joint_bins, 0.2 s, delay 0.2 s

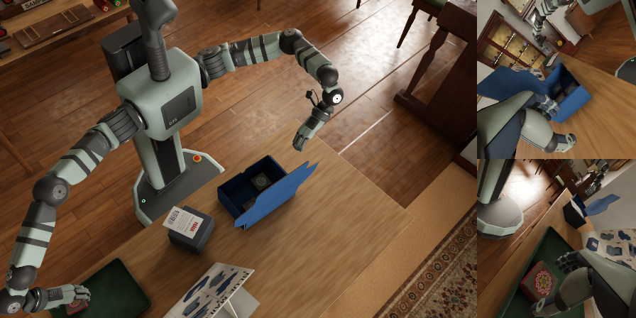R joints 133 67 -9 41 24 -89 -152, 344 -638 827, 5 -3 -100, 36 93 -2, 73, tips 13 -3 105, 18 82 105, 3 82 105, -11 83 102. L joints 116 53 72 81 68 -50 -138, 494 246 919, 0 -9 -100, -2 100 -9, 44, tips 13 -10 104, 18 -68 105, 4 -67 105, -11 -68 102. Torso joints 606. Base. Camera 873 -478 2017, -37 39 -84, 71 70 1

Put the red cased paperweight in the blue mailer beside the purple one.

118 131 136 127 121 131 132 231 128 128 128 128 128 128 128 128 128 128 128 128 128 128 128 128 128 128 128 140 128 128 128 128 128 128 128 128 128 128 128 128 128 128 128 128
